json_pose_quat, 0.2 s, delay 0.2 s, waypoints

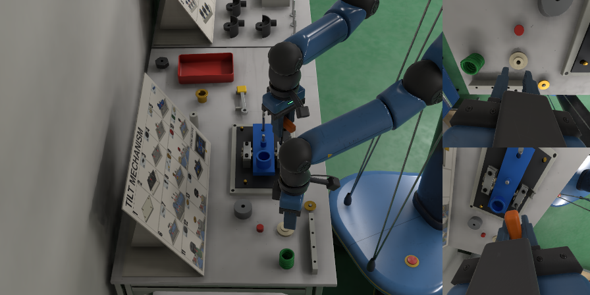R 537 22 155, -1 -1 -100, -98 -21 1, 21. L 609 213 57, 0 0 -100, -59 -81 0, 30. Base. Camera 1071 986 1286, -24 -63 -74, -92 40 -4
{"right": {"position": [0.537, 0.022, 0.155], "rotation": [0.004, 0.779, -0.628, -0.001], "gripper": 0.021}, "left": {"position": [0.609, 0.213, 0.057], "rotation": [0.001, -0.950, 0.312, -0.002], "gripper": 0.030}, "base": [0.000, 0.000, 0.000]}

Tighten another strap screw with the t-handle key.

{"right": {"position": [0.538, 0.022, 0.154], "rotation": [0.000, 0.411, -0.911, 0.000], "gripper": 0.010}, "left": {"rotation": [0.001, -0.951, 0.309, -0.002]}}
